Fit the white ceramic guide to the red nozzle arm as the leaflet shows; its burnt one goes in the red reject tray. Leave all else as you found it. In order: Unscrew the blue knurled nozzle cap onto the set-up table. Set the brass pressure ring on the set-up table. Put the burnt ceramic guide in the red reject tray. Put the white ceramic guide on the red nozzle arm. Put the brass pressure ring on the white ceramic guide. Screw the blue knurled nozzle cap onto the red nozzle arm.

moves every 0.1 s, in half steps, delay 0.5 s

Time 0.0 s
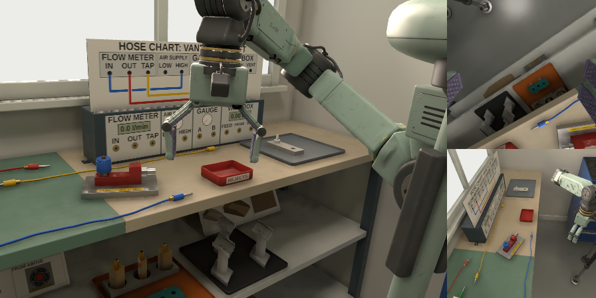C517 R500550391497600497400497496120e550519462

hold
B504503499
B514510496
B528519492
B539527488
B544531487
B544531487
B538526489
B526517492
B512508496
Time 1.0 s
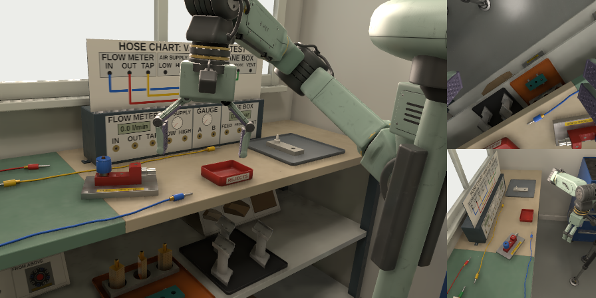C517 R491550401497600497400497498120e543519471

hold
hold
hold
hold
hold
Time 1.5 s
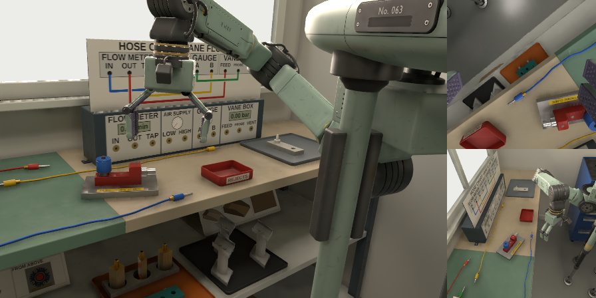C517 R477550418497600497400497501120e532519486

hold
R489504512499506504460
R476508524501514510460
R462512539501520516460
R452514548500526521460
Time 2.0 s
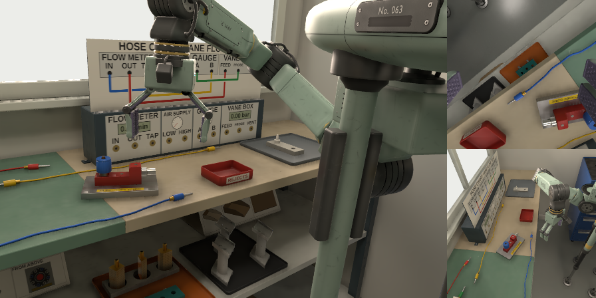C517 R478550417497600497400497501120e532519486

R447516558501530523460
R442518562500532521460
R439520565500534519465
R434522569499536517500
R433520573497538509500
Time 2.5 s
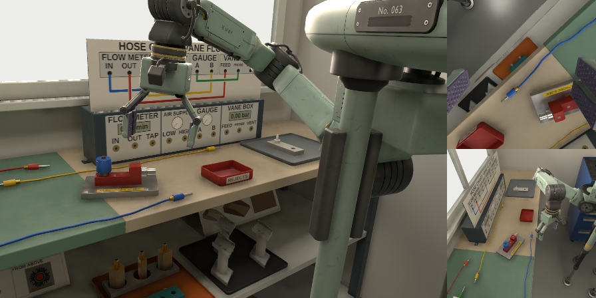C517 R471552424486599499402487515100e536520489

R432520571496538501500
R436522570494536494500
R439522565492534488500
R444520562493532483500
R447518558492532480500
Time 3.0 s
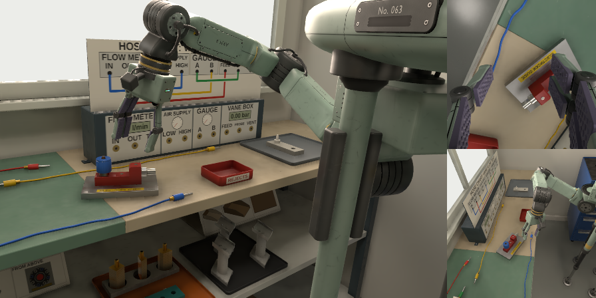C517 R455557442473596504414474544056e540523492

R453516552492530480500
R457514545494526481500
R466512534495518485500
R477508522496512489500
R489504512
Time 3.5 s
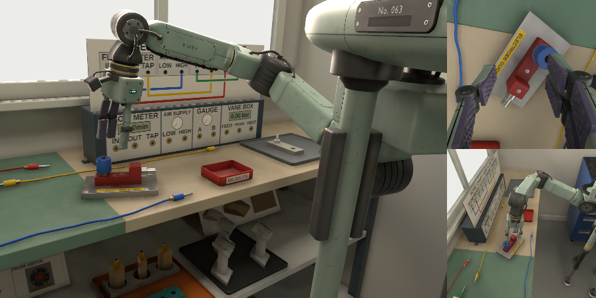C517 R439562459487599504429488570056e529525487

hold
hold
R501500497500500500500
R501502497500500500494
R501514491
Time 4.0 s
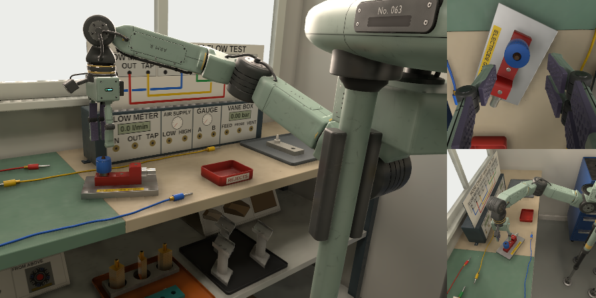C517 R431565467500600500440500580056e518527479

R500528487
R500538487
R500540494
R501538497
R500538500
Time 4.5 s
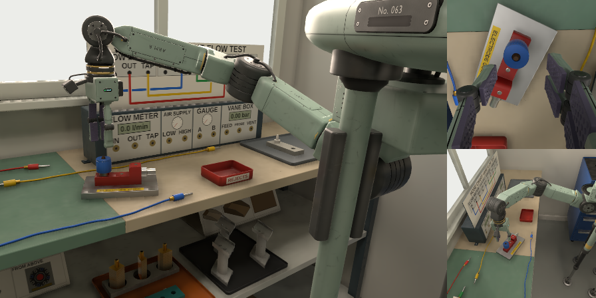C517 R432566466500600500440500580050e518528480

R500536500
R500530500
R500518500
hold
R500500500
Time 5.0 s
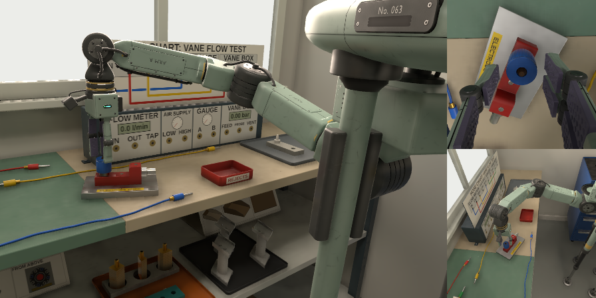C517 R432576465500600500440500580050e519532482

R500500500500500500476
hold
R500500500
hold
hold
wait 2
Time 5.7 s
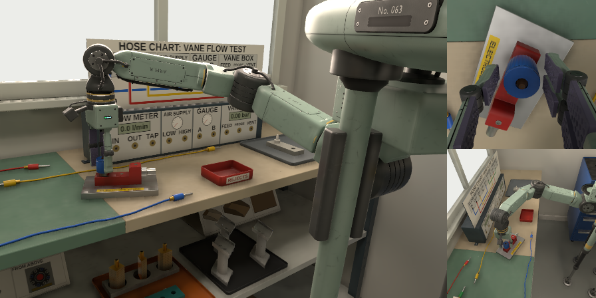C517 R432581465500600500440500580050e519534483

hold
hold
hold
hold
hold
R500500500500460500500
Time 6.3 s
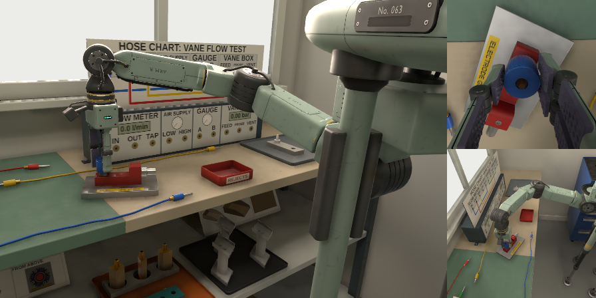C517 R432580465500600500440500580035e519534483

R500500500500420500500
R500500500500402500500
R500498500500400500500
R500498500500398500500
R500498500500400500500
